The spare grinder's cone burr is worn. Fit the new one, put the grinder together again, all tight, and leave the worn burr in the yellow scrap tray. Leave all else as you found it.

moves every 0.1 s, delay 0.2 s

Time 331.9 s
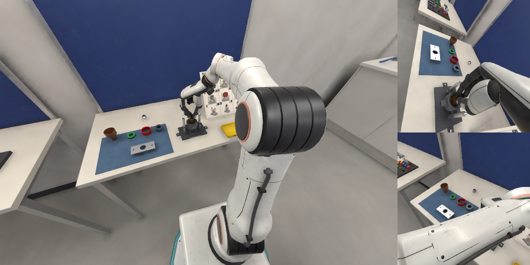C546 R489614396499600500405499530009t523550676i533579677m509581678r485560579l469560572e528535289

Rt499499499i500503499m500503500
R500500499t499499499i500503500m500503500
Rt499496499i500507500m500506500r500500504l501498504
Rt498496500r500498505l500498504
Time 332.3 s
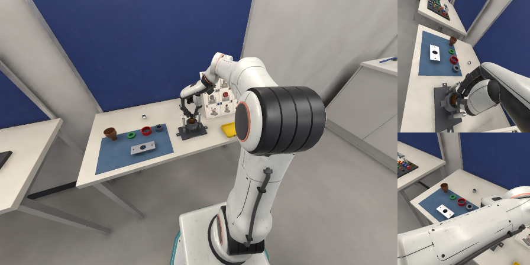C546 R489614396499600500405499530014t523547677i533581677m509583678r485560579l469560572e528535289

Rr500497510l501497508
Rt499500501i500502501l500499505
Rr500500505l500500504
Rr500500503l500500502
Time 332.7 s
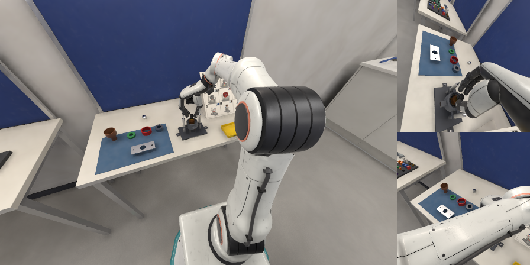C546 R489615396499600500405500530025t521542676i534588677m509589678r486558588l469556579e528535289

Rr500500503l501500502
Rl501500502
Rr500500502l501500502
R500499499500503500500l500499502
